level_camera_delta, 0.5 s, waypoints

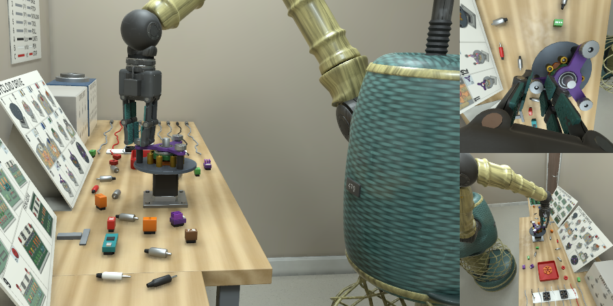R -192 221 1048, -1 100 0, 96 1 -26, 26. Camera 375, 1 23 97, 100 -5 0

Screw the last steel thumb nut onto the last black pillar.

R500500499500514500489
